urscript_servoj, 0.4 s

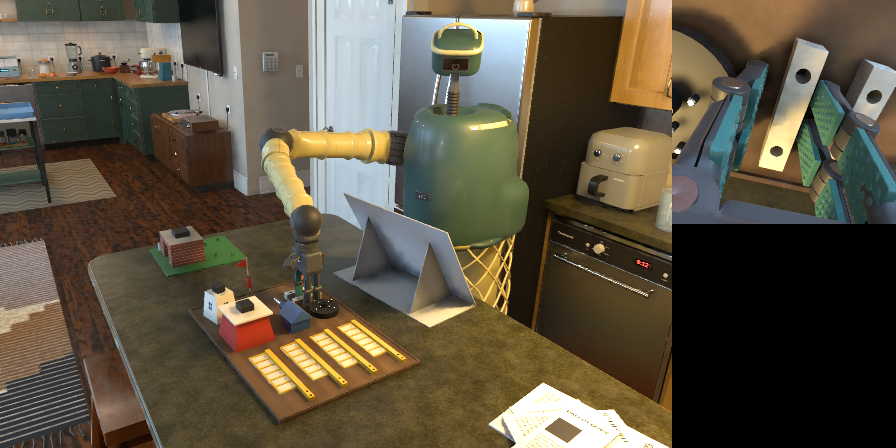R joints 100 19 72 86 101 76 -103, 806 46 28, 0 0 -100, -22 -98 0, 34. Torso joints 654. Base. Camera 1781 1099 797, -67 -65 -36, -70 72 0
servoj([1.7443, 0.3315, 1.2557, 1.4949, 1.7581, 1.3288, -1.8063])
rq_move(178)
set_torso([0.654])
set_base([0.000, 0.000, 0.0000])

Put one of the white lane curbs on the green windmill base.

servoj([1.7441, 0.3327, 1.2556, 1.4956, 1.7577, 1.3273, -1.8065])
rq_move(255)
set_base([0.000, 0.000, -0.0002])
